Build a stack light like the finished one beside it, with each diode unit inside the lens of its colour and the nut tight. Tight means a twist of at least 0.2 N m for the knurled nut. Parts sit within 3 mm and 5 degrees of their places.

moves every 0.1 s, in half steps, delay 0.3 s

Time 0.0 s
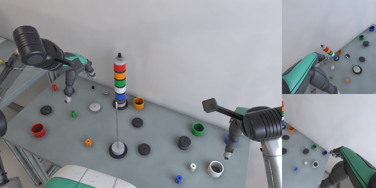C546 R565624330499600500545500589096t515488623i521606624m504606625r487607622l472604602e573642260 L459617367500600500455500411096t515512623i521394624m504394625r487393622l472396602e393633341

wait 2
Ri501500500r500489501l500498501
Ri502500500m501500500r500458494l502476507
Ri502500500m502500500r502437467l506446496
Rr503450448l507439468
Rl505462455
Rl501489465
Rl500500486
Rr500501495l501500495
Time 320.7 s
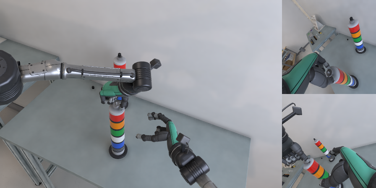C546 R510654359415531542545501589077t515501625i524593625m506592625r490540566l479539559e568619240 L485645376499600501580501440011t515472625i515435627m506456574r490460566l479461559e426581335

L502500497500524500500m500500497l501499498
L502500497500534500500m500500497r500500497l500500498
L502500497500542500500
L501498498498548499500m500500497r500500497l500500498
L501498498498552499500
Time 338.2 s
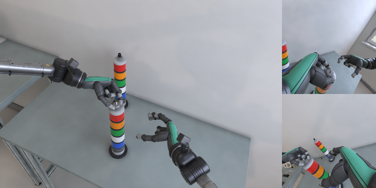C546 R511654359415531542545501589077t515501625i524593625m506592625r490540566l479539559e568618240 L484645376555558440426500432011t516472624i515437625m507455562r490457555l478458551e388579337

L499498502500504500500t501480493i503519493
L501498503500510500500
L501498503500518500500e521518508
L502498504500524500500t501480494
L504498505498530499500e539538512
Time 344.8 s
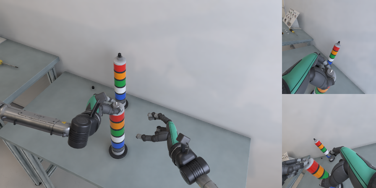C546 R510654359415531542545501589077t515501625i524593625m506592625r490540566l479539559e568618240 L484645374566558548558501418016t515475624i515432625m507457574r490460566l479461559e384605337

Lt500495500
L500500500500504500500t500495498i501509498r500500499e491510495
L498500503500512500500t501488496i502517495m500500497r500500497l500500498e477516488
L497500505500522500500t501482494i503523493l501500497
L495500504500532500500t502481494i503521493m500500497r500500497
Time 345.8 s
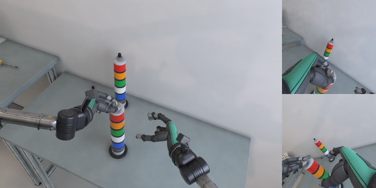C546 R510654359415531542545501589077t515501625i524593625m506592625r490540566l479539559e567618240 L484645375576558529535501406010t516471624i515436625m507457569r490460561l479461556e374606333

L499500506498550499500
L501500505500548500500t501481494m500500497r500499498l500499498
L502500504500544500500e505452508
L504502500498540499500
L507500500498534499500m499498499r500499499l500499499
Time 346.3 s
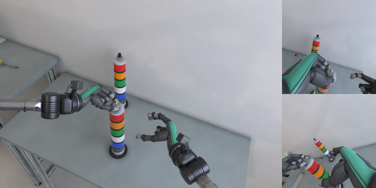C546 R510654359415531542545501589077t515501625i524593625m506592625r490540566l479539559e568618240 L484645375581558494492500400010t516471624i515436625m507456565r490459558l479460553e364602328

L505498503500528500500e559394519
L503496507502524501500
L503496507502528501500e551450512
L503498507500536500500e547478514
L506498506499544502500e550496518
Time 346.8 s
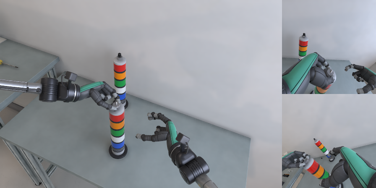C546 R510654359415531542545501589077t515501625i524593625m506592625r490540566l479539559e568618240 L484645376576557469461501408010t515471624i515436625m506455562r490458556l478459551e371583332

L508498507499548502500e553510520
L507500504499548502500e552528522
L507498504500548500500e553540520
Re502502501 L509498505500548500500e558550521
L508500502500544500500e557558518
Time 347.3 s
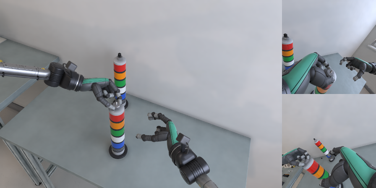C546 R510654359415531542545501589077t515501625i524593625m506592625r490540566l479539559e567617240 L484645376560557444431501427011t515471624i515437625m506455562r490458556l478459551e384577336

Re499490502 L506496501500538500500
L506500501498530499500e556550508
L506498501500522500500
L502502501500512500500
L503500499t501479493i503517494r499499499
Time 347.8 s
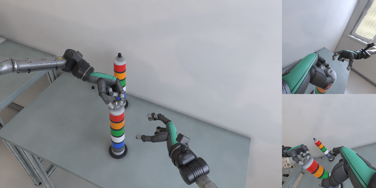C546 R510654359415531542545501589077t515501625i524593625m506592625r490540566l479539559e568618240 L484645376533558426409500459011t515472624i515437625m506455562r490458556l478459551e399589340

hold
hold
L502500501500506500500
L503500499500510500500
L504500500500512500500
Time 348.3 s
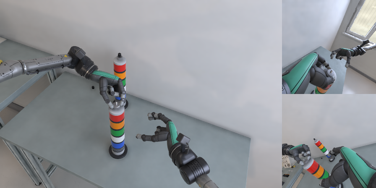C546 R510654359415531542545501589077t515501625i524593625m506592625r490540566l479539559e568617240 L484645376528558423406500466011t515472624i515437625m506455562r490457556l478458551e405594340

L504500500500512500500
L503500499500508500500
hold
hold
Lt501485495i502513496
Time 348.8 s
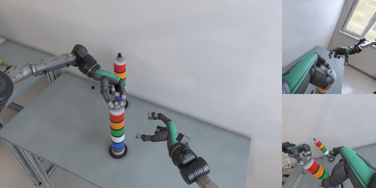C546 R510654359415531542545501589077t515501625i524593625m506592625r490540566l479539559e568617240 L484645376521558421403500475011t515472624i515437625m506455562r489457556l478458551e412597339

Lt500495499i500504499
Lt500501500i500499500
Lt500501500
Lt500501500i500498500
L500500500t500501500i500497500
Lt500505500i500494500m500501502r500501501l500501501
Lt500510499i500491500m500502506r500501502
Lt500508500i500492501m500502507r500502506l500501504
Lt500504500i500495500m500501507r500501504
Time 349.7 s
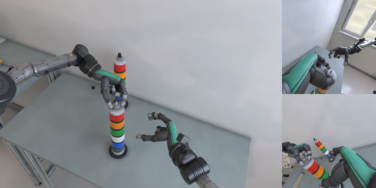C546 R510654359415531542545501589077t515501625i524593625m506592625r490540566l479539559e568617240 L485645376520558421403500475016t515475625i515434625m506455563r489457556l478459551e414598339

Li500498500m500500506l501501506
Lt500499500r501502503
Lr501502503l501501504
Lr500501503
hold
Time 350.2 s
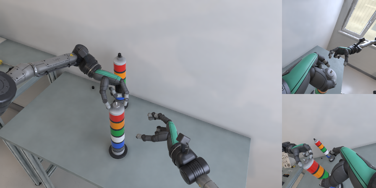C546 R510654359415531542545501589077t515501625i524593625m506592625r490540566l479539559e568617240 L485645376520558421403500475028t515483624i515425625m506457573r490459561l478460557e414598339

Lr500499501
Lr500499501
Lr500499501
L498498499500490500500
L497500498500476500500r500500501
L492498498500464500500
L490496497500454500500
L491496495501444498500
